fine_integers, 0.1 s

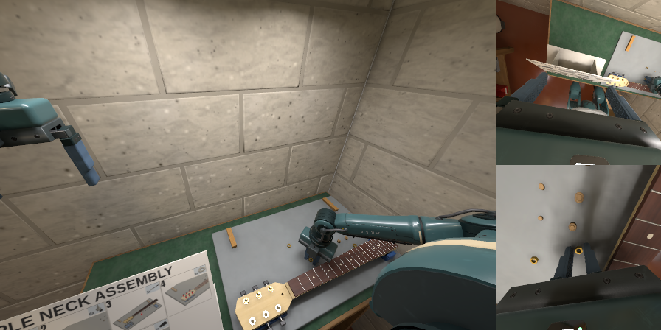R 336 -377 27, 1 1 -100, -89 -45 -1, 21. L 414 184 488, 0 0 -100, 0 -100 0, 110. Base. Head -22 32. Camera 112 -33 650, 79 -32 -53, -37 -93 0
33596,-37740,2731,-26609,16413,1,2086,41361,18447,48818,31415,3,-2,11000,0,0,0,-3832,5598

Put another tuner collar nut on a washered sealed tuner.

33607,-37740,2724,-26601,16407,1,886,41376,18427,48821,31416,2,0,11000,-3,10,0,-3833,5596
